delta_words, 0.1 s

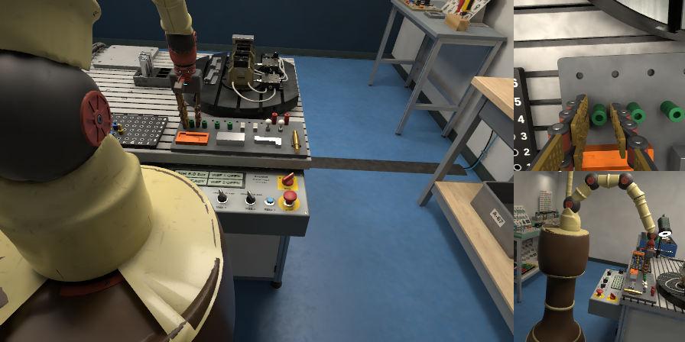R -199 567 865, 0 100 0, 100 0 -3, 28. Base. Camera 1505, 3 67 74, 100 -4 0

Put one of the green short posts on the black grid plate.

R tipaway 0 close 28 B500500500
